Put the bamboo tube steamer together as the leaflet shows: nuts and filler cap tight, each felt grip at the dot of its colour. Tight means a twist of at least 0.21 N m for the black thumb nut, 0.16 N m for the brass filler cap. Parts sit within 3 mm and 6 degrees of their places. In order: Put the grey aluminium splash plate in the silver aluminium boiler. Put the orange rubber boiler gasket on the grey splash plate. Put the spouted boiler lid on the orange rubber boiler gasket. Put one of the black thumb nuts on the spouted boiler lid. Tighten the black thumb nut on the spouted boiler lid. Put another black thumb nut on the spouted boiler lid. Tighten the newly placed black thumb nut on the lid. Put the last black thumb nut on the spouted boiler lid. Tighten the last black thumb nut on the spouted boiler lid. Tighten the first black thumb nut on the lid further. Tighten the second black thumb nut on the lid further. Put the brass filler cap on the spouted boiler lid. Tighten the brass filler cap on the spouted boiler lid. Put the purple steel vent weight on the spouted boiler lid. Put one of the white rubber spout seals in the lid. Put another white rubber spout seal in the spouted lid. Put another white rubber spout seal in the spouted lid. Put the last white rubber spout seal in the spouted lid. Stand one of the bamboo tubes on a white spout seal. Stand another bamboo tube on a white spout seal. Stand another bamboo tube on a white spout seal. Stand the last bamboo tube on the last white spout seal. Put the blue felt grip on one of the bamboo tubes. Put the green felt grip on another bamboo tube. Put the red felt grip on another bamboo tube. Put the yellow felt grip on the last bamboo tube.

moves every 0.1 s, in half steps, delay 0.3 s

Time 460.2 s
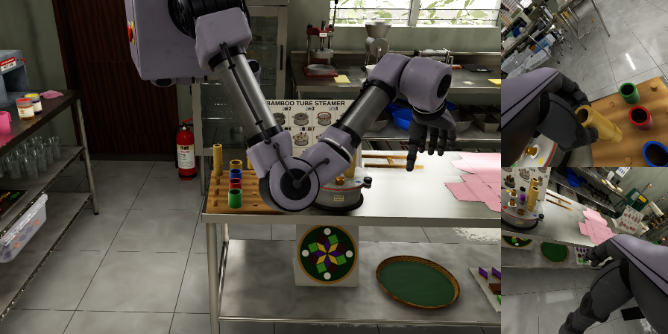C525 R593598472500600500559500580096t515488623i526605624m505606625r484606622l460602603e517591423 L504645622500600500472500596029t515474624i523430625m505430625r488457556l472460551e426583617

L600472469500490500500
L598474468500490500500t501489498
L601474467500490500500t501489497
L598474468501490498500
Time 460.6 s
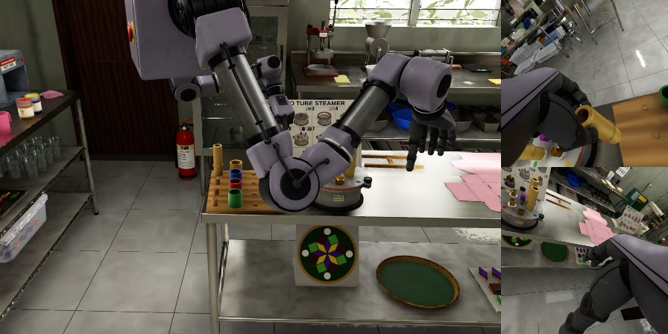C525 R593598472500600500559500581096t515488623i526605624m505606625r484606622l460602603e517591423 L528639614500600500464500593029t515474624i523430625m505431625r488457556l472460551e450595604

L599474466501490498500
L600476465500490500500
L589486468500492500500t501488497i500506498m500506498
L579498474501494498500
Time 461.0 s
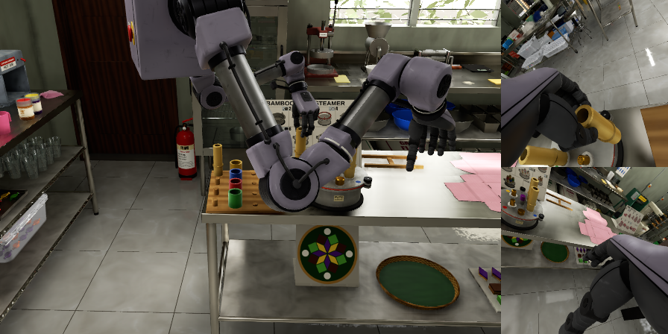C525 R593598472500600500559500580096t515488623i526605624m505606625r484606622l460602603e517591423 L549633607500600500457500590029t516474624i523430625m505430625r488457556l472460551e472596594

L555514481503496499500t501487497i500507499
L531528489t501486497m500507498
L512528495t501485496i499508498
L503516499
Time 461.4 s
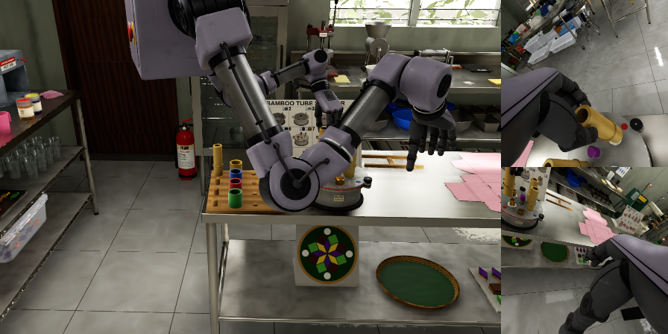C525 R593598472500600500559500580096t515488623i526605624m505606625r484606622l460602603e517591423 L566633602500600500453500588029t515474624i523430625m505431625r488457556l472460551e487591587

Lt501487497i500507499
hold
Lt502488497m500506498
Li500506498
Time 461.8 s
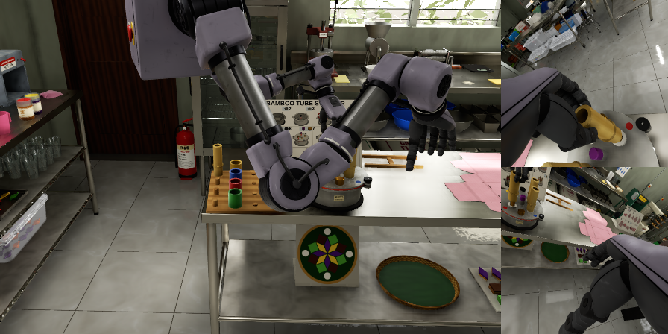C525 R593598472500600500559500581096t515488623i526605624m505606625r484606622l460602603e517591423 L567637601500600500452500588028t515474624i523430625m505430625r488457556l472460551e489591586

L501500503499498497500t501490497
L501502503t501490498i500505499m500505499
L499508502m500505498
L500510500t501486497i500507499m500506498
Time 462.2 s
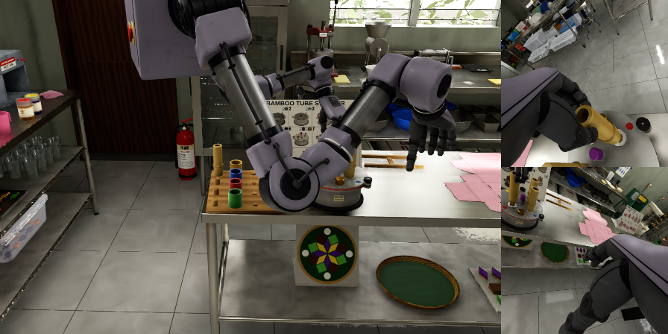C525 R593598472500600500559500581096t515488623i526605624m505606625r484606622l460602603e517591423 L567637601500600500452500588029t516474624i523430625m505431625r488457556l472460551e489591586

L500510500m500507498
L502510501t501487497i500506498m500506498
L502512501t501489497
L502510501
